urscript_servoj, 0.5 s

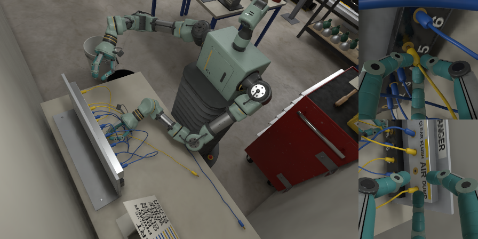R joints 57 58 -39 109 100 -69 77, 591 -245 279, 63 56 -54, 78 -46 43, 26, tips 0 -21 146, 18 11 147, -18 11 147. L joints 44 0 -67 85 6 -95 152, 638 -50 73, 92 6 -39, -20 -79 -58, 10, tips 0 12 147, 13 -8 147, -10 -6 147. Torso joints 362. Base. Camera 786 430 1018, -44 -35 -83, -81 55 20
servoj([1.0015, 1.0173, -0.6820, 1.8994, 1.7474, -1.2013, 1.3474]) # right
rq_move(208) # right
set_thumb([0.000, -0.021, 0.146]) # right
set_index([0.018, 0.011, 0.147]) # right
set_middle([-0.018, 0.011, 0.147]) # right
servoj([0.7713, 0.0065, -1.1754, 1.4884, 0.1040, -1.6659, 2.6547]) # left
rq_move(237) # left
set_thumb([0.000, 0.012, 0.147]) # left
set_index([0.013, -0.008, 0.147]) # left
set_middle([-0.010, -0.006, 0.147]) # left
set_torso([0.362])
set_base([0.000, 0.000, 0.0000])

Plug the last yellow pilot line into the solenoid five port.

servoj([1.0007, 1.0170, -0.6819, 1.8991, 1.7466, -1.2004, 1.3467]) # right
rq_move(207) # right
set_index([0.019, 0.011, 0.146]) # right
set_middle([-0.018, 0.011, 0.146]) # right
servoj([0.7690, 0.0055, -1.1667, 1.4885, 0.0999, -1.6620, 2.6452]) # left
rq_move(255) # left
set_thumb([0.000, 0.001, 0.142]) # left
set_index([0.002, -0.001, 0.141]) # left
set_middle([0.002, 0.001, 0.140]) # left
set_base([0.000, 0.000, 0.0003])
